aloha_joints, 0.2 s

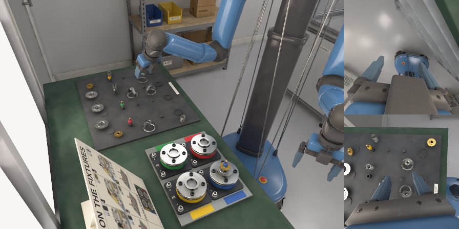R joints 31 3 116 -30 -110 -112, 341 -496 90, -18 -44 -88, -93 37 0, 58. L joints 4 9 105 0 -114 -4, 476 240 46, 0 0 -100, 0 -100 0, 94. Torso joints 725. Base. Camera 1133 81 704, -66 -36 -66, -49 87 2
[0.063, 0.152, 1.832, 0.001, -1.985, -0.062, 1.00, 0.543, 0.047, 2.017, -0.526, -1.925, -1.956, 0.61, 0.725, 0.000, 0.000, 0.000]

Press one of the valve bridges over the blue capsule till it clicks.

[0.063, 0.153, 1.831, 0.000, -1.984, -0.063, 1.00, 0.657, 0.048, 1.995, -0.522, -1.906, -1.945, 0.61, 0.725, 0.000, 0.000, 0.000]
